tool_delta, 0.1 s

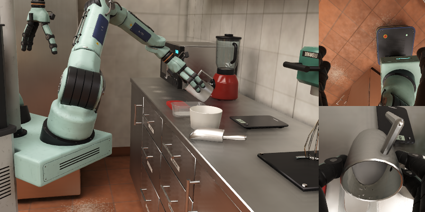R 187 302 1628, 72 69 -6, 13 -22 -97, 74, tips 0 -51 176, 15 47 178, -15 45 178. L -532 148 1593, 0 100 0, 85 0 -53, 152, tips 0 92 177, 15 -91 178, -15 -91 178. Camera 447, 1 24 97, 100 -4 0

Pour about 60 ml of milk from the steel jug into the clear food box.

R504513494504485499485t500525496i500479497m500481497 L500501500
